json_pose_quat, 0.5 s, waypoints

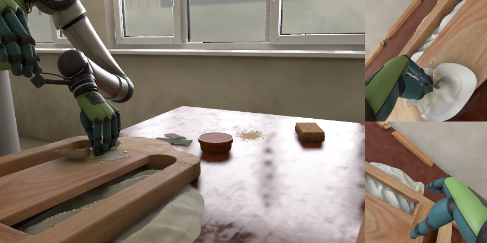R 624 0 287, 0 0 -100, 89 46 0, 96, tips 15 -12 123, 21 106 124, 4 106 125, -13 107 122, -28 104 102. L 444 190 59, 0 0 -100, -98 -21 -1, 0, tips 15 -37 125, 22 -48 125, 7 -49 126, -12 -47 122, -28 -48 109. Camera 1257 -77 342, -82 51 -26, 53 84 -3
{"right": {"position": [0.624, 0.000, 0.287], "rotation": [0.000, 0.521, 0.854, 0.000], "gripper": 0.096, "thumb": [0.015, -0.012, 0.123], "index": [0.021, 0.106, 0.124], "middle": [0.004, 0.106, 0.125], "ring": [-0.013, 0.107, 0.122], "little": [-0.028, 0.104, 0.102]}, "left": {"position": [0.444, 0.190, 0.059], "rotation": [0.003, -0.779, 0.627, 0.000], "gripper": 0.000, "thumb": [0.015, -0.037, 0.125], "index": [0.022, -0.048, 0.125], "middle": [0.007, -0.049, 0.126], "ring": [-0.012, -0.047, 0.122], "little": [-0.028, -0.048, 0.109]}}

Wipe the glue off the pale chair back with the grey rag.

{"left": {"position": [0.443, 0.190, 0.056], "rotation": [0.002, -0.779, 0.627, 0.001], "thumb": [0.020, -0.076, 0.106], "index": [0.018, -0.029, 0.115], "middle": [0.005, -0.037, 0.119], "ring": [-0.012, -0.048, 0.122]}}
